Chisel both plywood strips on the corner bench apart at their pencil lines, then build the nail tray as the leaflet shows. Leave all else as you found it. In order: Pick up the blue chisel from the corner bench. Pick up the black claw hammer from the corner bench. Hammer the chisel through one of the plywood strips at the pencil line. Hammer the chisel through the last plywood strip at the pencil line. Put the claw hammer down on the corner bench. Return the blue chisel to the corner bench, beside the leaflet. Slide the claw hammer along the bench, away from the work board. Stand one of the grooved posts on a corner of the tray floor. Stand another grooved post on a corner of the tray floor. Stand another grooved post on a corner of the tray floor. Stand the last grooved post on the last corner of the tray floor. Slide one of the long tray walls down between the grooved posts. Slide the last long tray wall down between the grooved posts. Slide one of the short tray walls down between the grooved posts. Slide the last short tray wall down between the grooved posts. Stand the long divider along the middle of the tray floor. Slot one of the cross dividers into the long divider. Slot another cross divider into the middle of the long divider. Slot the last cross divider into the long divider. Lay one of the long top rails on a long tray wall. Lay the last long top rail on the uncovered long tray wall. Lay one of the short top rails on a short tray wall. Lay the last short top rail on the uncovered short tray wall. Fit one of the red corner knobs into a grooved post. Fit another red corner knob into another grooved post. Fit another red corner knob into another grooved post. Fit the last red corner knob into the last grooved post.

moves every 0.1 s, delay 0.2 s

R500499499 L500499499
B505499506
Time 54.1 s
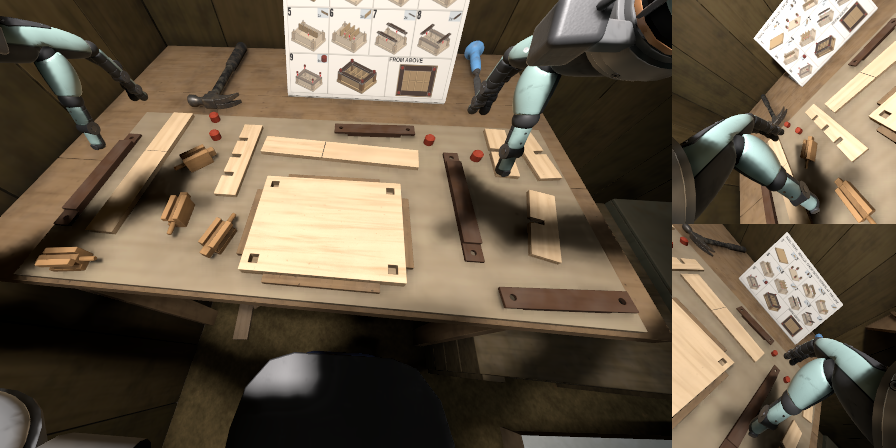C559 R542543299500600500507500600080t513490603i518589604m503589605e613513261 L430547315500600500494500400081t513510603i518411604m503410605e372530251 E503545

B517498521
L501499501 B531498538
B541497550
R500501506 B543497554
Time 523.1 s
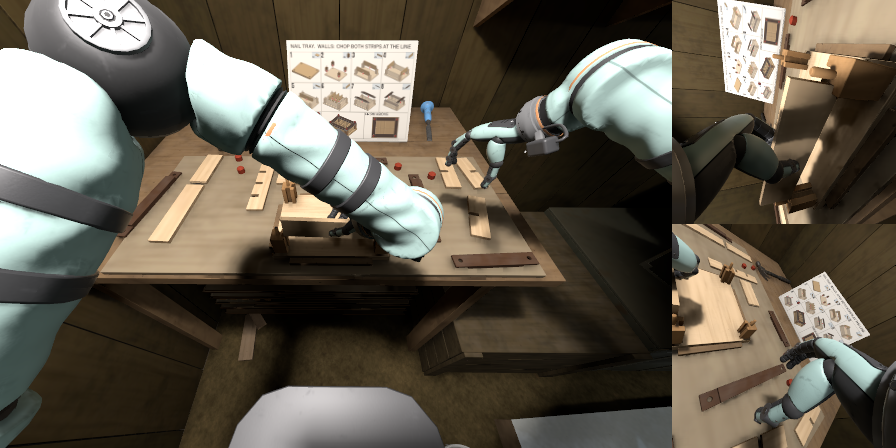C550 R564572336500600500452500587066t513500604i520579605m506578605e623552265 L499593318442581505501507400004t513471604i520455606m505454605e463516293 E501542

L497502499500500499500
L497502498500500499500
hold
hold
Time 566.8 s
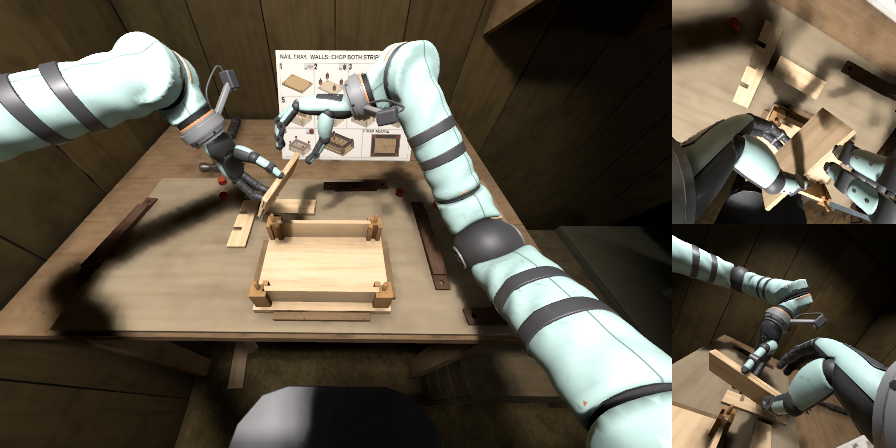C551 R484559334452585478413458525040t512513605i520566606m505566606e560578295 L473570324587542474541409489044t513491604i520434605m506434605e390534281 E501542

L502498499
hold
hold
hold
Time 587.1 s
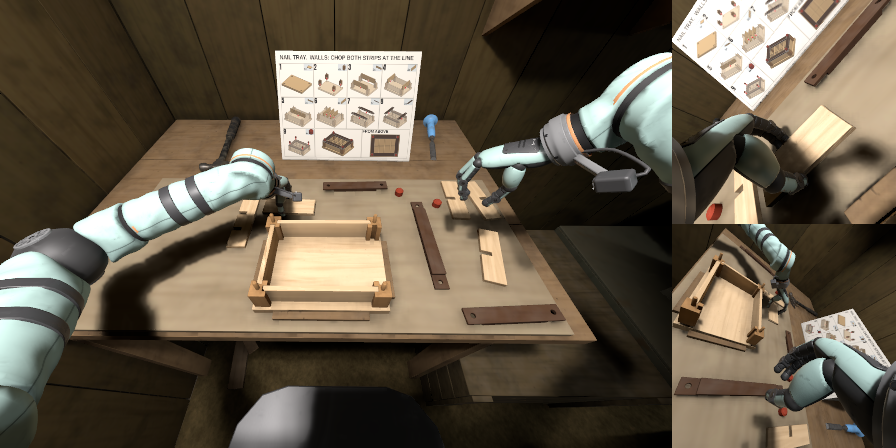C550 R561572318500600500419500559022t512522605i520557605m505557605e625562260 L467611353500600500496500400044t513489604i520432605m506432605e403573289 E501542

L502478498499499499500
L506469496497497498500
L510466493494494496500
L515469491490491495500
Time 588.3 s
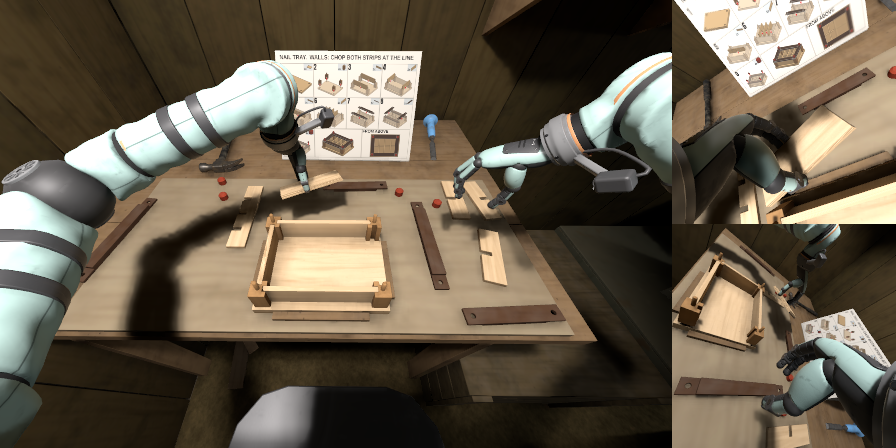C551 R561572318500600500419500559039t512513605i520566605m505565605e625562259 L486583342527591467526460412044t513489604i520432605m506432605e416551299 E501542

R497497500500500502500 L519490488488489493500
R493495501500499504500 L519490488487488493500
R486491505499498507500 L519490488487488493500
R478486509499497512500 L519491488487489492500
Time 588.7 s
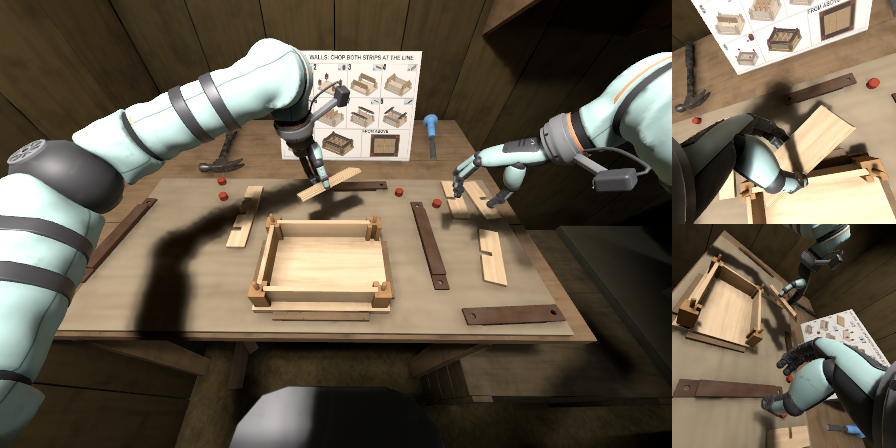C551 R560571318497600500419498558039t512513605i520566605m505565605e625563260 L495579337542579456535441427044t513489604i520432605m506432605e422546301 E501542

R472483512499496515500 L519491488488489492500
R470482513499495517500 L519491488488488493500
R469481513499495518500 L519491487487488493500
R469482513499495518500e475519523 L519491486487489492500
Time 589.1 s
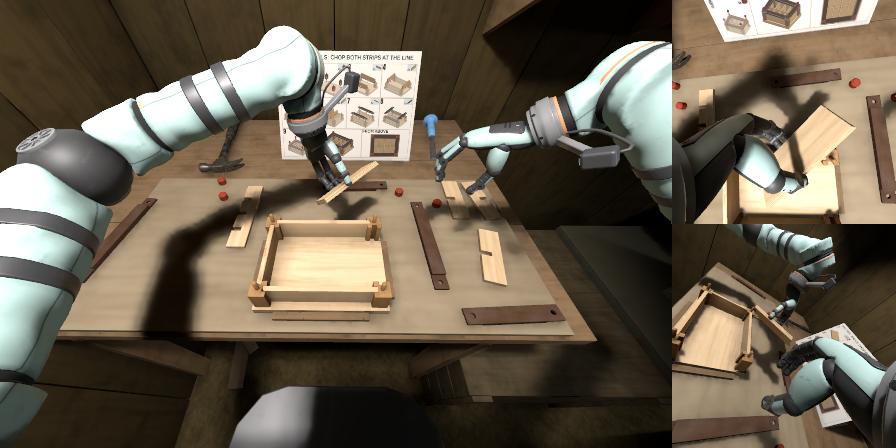C551 R548565324477597497417482553039t512513605i520566605m505565605e619566268 L505575331559565452539425447044t513489604i520432605m506432605e426544301 E501542

R470485512499495517500 L518491487488489493500
R471489511499496515500 L518491488488489493500
R476494507500498511500 L515493489490491494500e505507501
R484500503500499507500 L510495492493494496500e504508501
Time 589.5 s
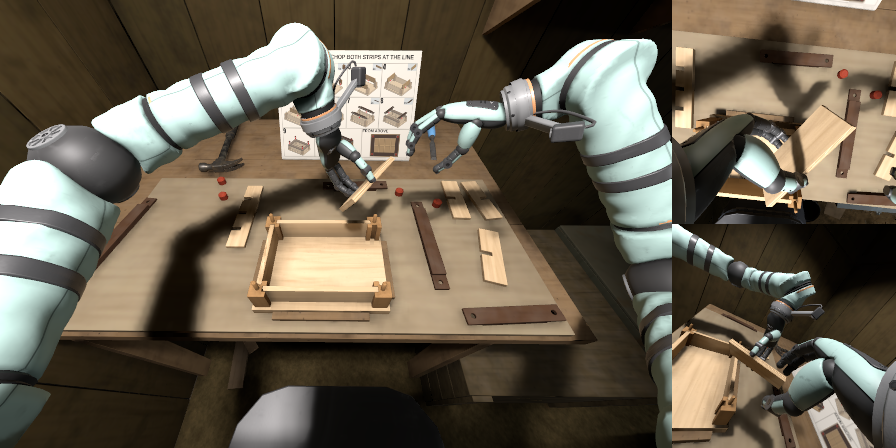C551 R534558330452587492421461548039t512513605i520566605m505565605e608573277 L515571325574547452538412472044t513489604i520432605m506432605e428544302 E501542

R491502500 L505496495496497498500
L502497497499499499500
L500498498
hold
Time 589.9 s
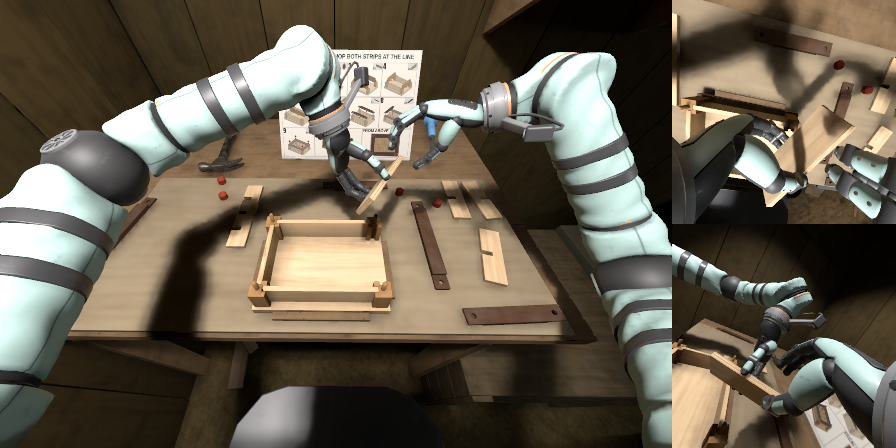C551 R530559330448585491423458547039t512513605i520566605m505565605e605576279 L518570324578543453537410478044t513489604i520432605m506432605e429545302 E501542

hold
R495506498500500501500t500504500i500497500m500497500
R491515497500499502500t500506500i500495500m500495500
R487520496m500495500
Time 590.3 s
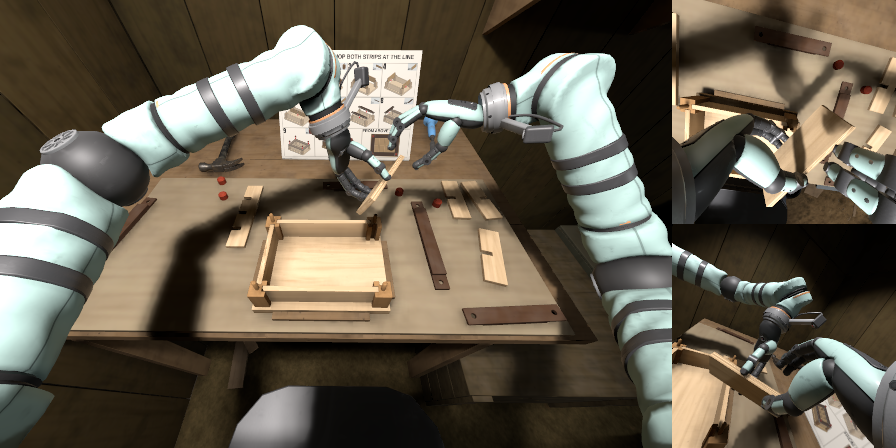C551 R530560330448585491423457547039t512514605i520565605m505565605e605578278 L518570324578543453536409478044t513489604i520432605m506432605e429545302 E501542

R485522496t500505500i500495500m500495500
R487518497t500504500i500495500m500495500
R491510497t500504500i500495500m500495500
R496504498t500505500i500495500m500494500
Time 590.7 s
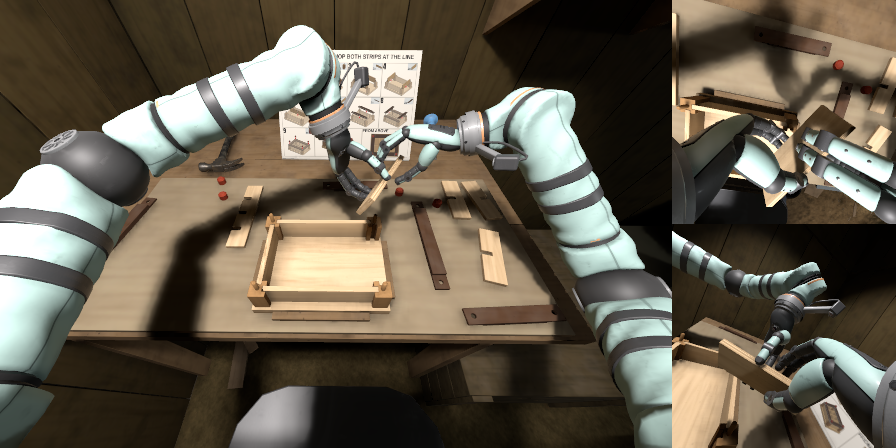C551 R524569329447584491423456547026t513520605i520559605m505559605e602584277 L518570324578543453536410478044t513489604i520432605m506432605e429545302 E501542

Rt500505500i500495500m500494500
R499499499t500504500i500495500m500494500
Rt500505500i500495500m500494500
Rt500505500i499495500m500494500
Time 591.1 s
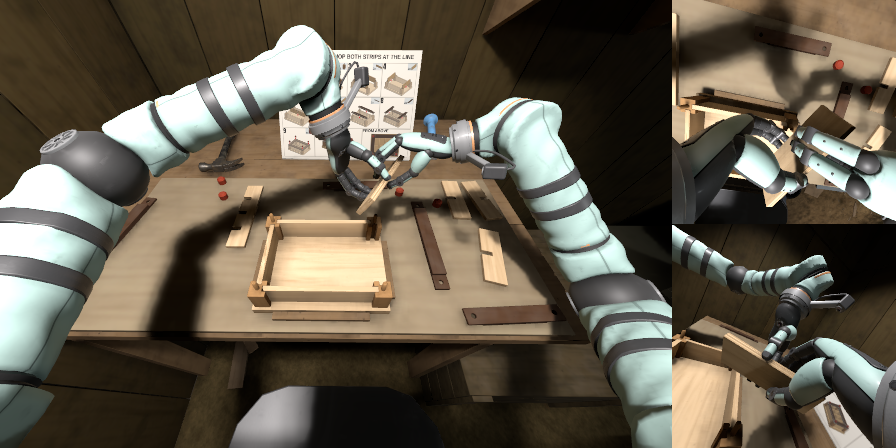C551 R523571329447584491423456547014t513525605i521553605m505552606e602585277 L518570324578543453536410478044t513489604i520432605m506432605e429545302 E501542

Rt500505500i499494500m500494500
Rt500505500i500494500
Rt500500499i500494500m500500499
Rt500506498i500498499m500496498
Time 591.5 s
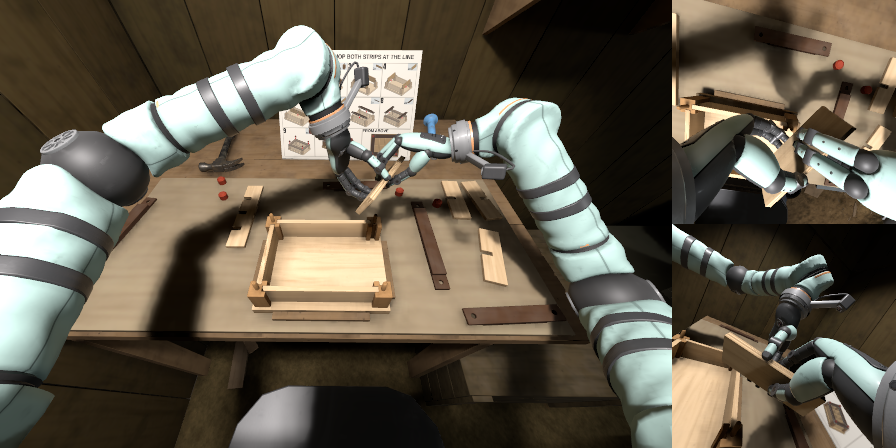C551 R523571329447584491423456547006t513528605i520548606m505547606e602585277 L518570324578543453536410478044t513489604i520432605m506432605e429545302 E501542

Rt501514495i498495497m499493496
Rt502521492i498492495m499490495
Rt502521492i498491496m499490495
Lt501481496i500510499m499510498
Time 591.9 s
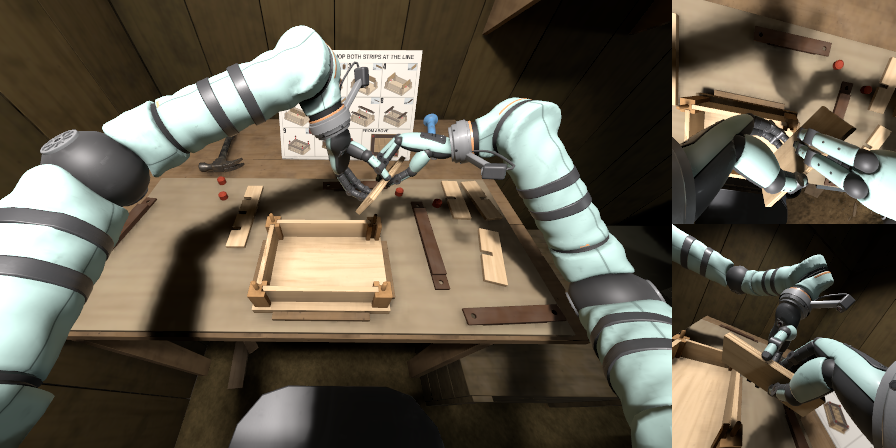C551 R523571329447584491423456547004t513530604i520547605m505546605e602585277 L518570324578543453536409478044t513489604i520432605m506432605e429545302 E501542

Rt502519492 Lt500493500i500503500m500503500
Lt500501500i500499500m500499500
Lt500501500i500499500m500499500
Lt500501500i500498500m500498500
Lt500502500i500498500m500498500
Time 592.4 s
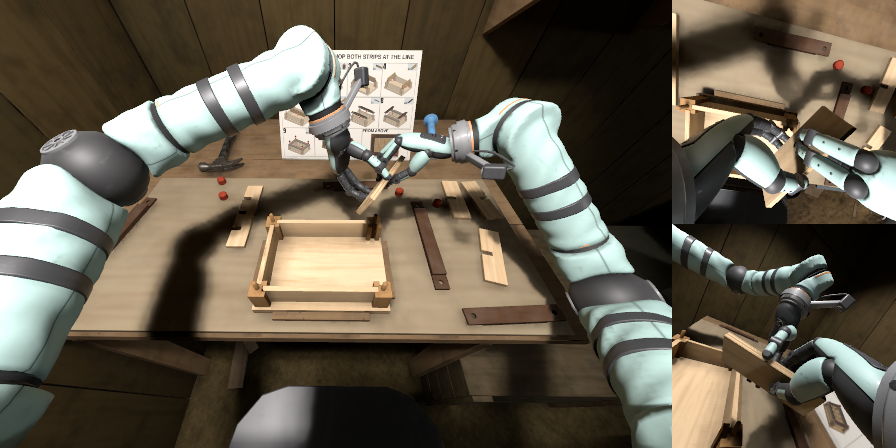C551 R523571329447584491423456547004t513530604i521547605m505546606e602585277 L518570324578543453536409478048t513491604i520430605m506430605e429545302 E501542

Lt500506500i500494500m500494500
Lt500510500i500491500m500490500
Lt500508500i500493500m500493500
Lt500504500
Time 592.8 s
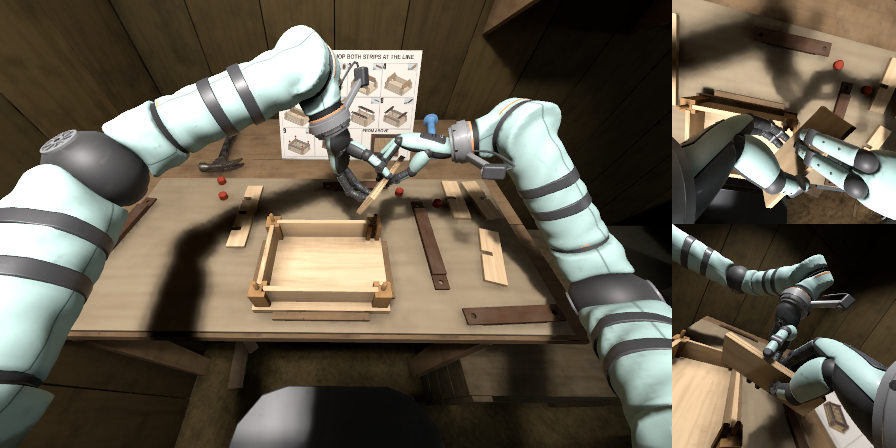C551 R523571329447584491423456547004t513530604i521547605m505546606e602585277 L518570324578543453536409478063t513498605i520423605m506423605e429545302 E501542

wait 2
L498498499
L494496502
L488493505
L479489508502502500500
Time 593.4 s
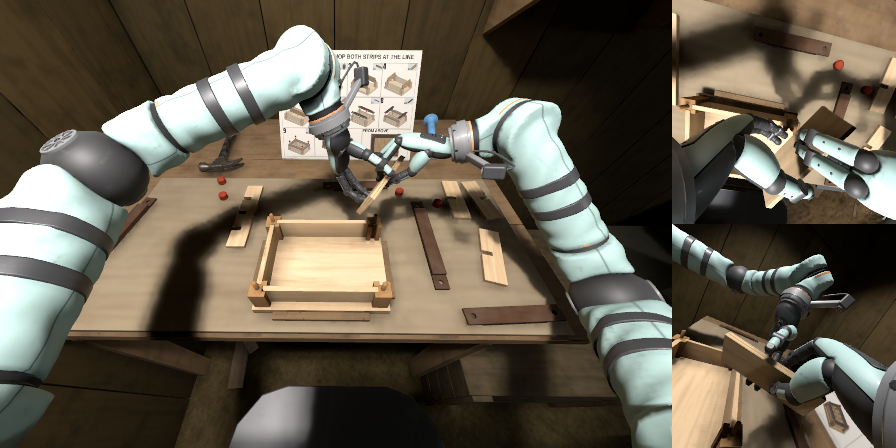C551 R523571329447584491423456547004t513530604i521547605m505546606e602585277 L517570324578543453536410478066t513500605i520421605m506421605e429545302 E501542

L471488510504504501500
R499499497500499499500 L470491506506507502500
R499500496500498498500 L472495501509511502500
R499501494499496496500 L473498497511513503500
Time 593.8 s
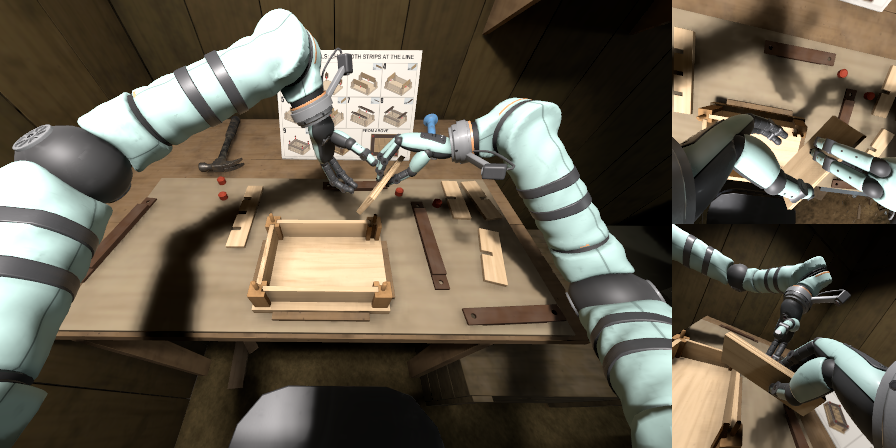C551 R523571329447584491423456546004t513530604i521547605m505546606e602585277 L508566328575545452536411473066t513500605i520421605m506421605e422542300 E501542

R498503492499493494500 L474500496511513503500
R497505489498491492500 L474500496511513503500
R496507486498489490500i497490496 L474500496512514503500e484506494
R496508485497488489500 L474500496512514503500e485507494
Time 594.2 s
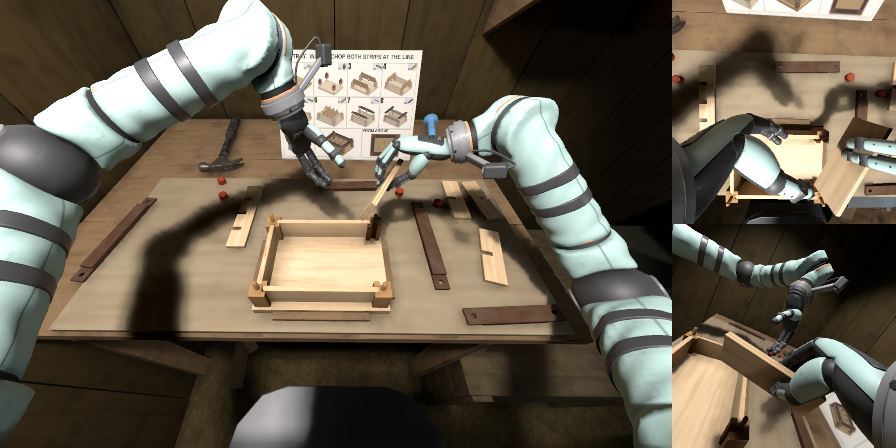C551 R523572326454588486417463540003t513530604i521547605m505546606e602582279 L496566328564556447532418452066t513500605i520421605m506421605e414542298 E501542

R496508484497487489500 L475500495511513503500e484506493
R496507484497487489500 L475500495511513504500e485505493
R497508484497487488500 L475500495512514504500
R497509485497487489500 L475500495512514503500
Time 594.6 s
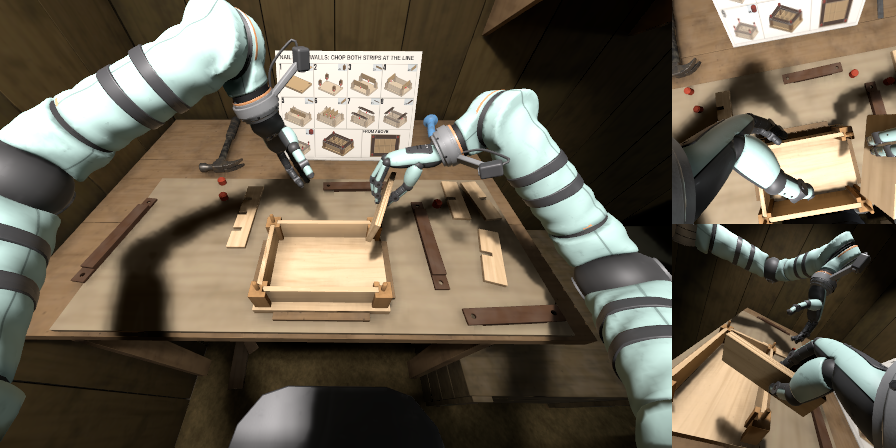C551 R522578319475593473405481523003t513530604i519547605m505546606e601576282 L483568326548570447523432430066t513500605i520421605m506421605e407545295 E501542

R497509486498488490500 L475500495511513503500
R497511488498491492500 L475500495511513503500
R498511491498493494500 L475500495511514503500
R499510494499495496500e493505503 L475500494511514503500
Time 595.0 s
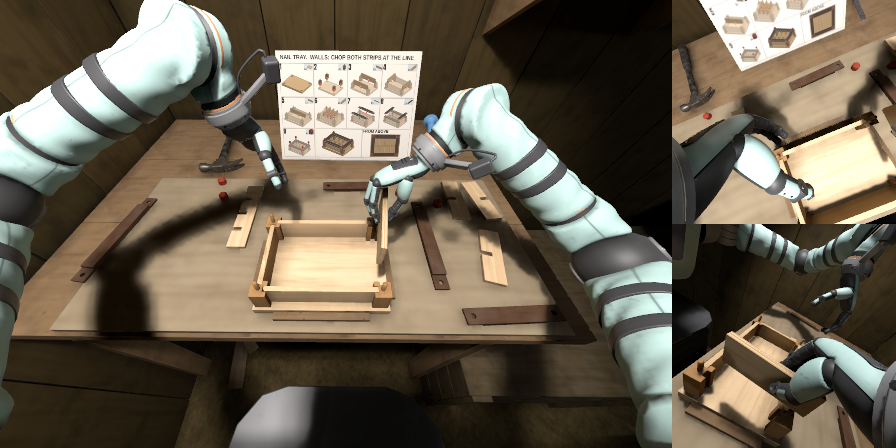C551 R521583313494594467400496506003t513531604i519547605m505546606e598572286 L471569325534581453509447416066t513500605i520421605m506421605e398548290 E501542

R499509496500498498500 L475500494512513504500
R500506498 L475500495512513504500e484515486
R500503499 L475500495511513503500e486517486
R500501499 L475500494511514503500e486517484
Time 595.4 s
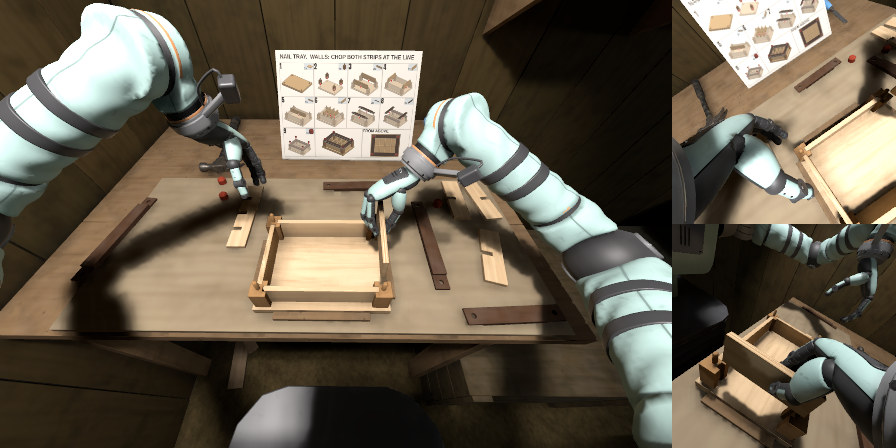C551 R521587312499594466400500502003t513531604i519547605m505546606e597574286 L459569323521590463493463407066t513500605i520421605m506421605e390552283 E501542

L475500494511514503500
L475501494511513503500
L475501494511513504500
L476501494511513504500
